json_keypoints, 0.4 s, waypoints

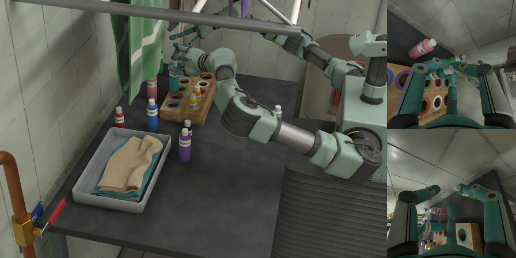R 733 -307 141, 84 46 -29, -26 -14 -96, 51, tips 0 -34 147, 29 16 147, -29 17 146. L 666 -88 157, 79 -50 -36, 31 -18 93, 14, tips 0 13 143, 15 -5 144, -15 -6 144. Base. Camera 225 1485 1027, 19 -80 -57, -97 -25 3
{"right": {"points": [631.8, -362.4, 175.5, 741.7, -302.5, 174.7, 723.4, -312.3, 106.5], "thumb": [0.0, -33.7, 146.6], "index": [28.8, 16.4, 146.6], "middle": [-29.5, 17.2, 146.4]}, "left": {"points": [571.0, -28.3, 199.9, 670.9, -91.5, 173.0, 660.5, -85.4, 141.4], "thumb": [0.0, 12.7, 143.0], "index": [14.9, -5.2, 144.3], "middle": [-15.2, -6.0, 144.5]}, "base": [0.0, 0.0, 0.000]}

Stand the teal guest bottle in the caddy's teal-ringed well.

{"right": {"points": [631.7, -362.2, 175.7, 741.6, -302.3, 174.9, 723.3, -312.1, 106.6], "thumb": [0.0, -33.8, 146.6], "index": [28.1, 16.6, 146.6], "middle": [-28.9, 16.7, 147.1]}, "left": {"points": [557.7, -110.7, 197.1, 654.7, -174.2, 164.4, 648.7, -170.5, 145.7], "thumb": [0.0, 12.5, 142.8], "index": [5.9, -3.4, 140.4], "middle": [-6.3, -4.1, 140.6]}, "base": [-0.1, 0.1, 0.000]}
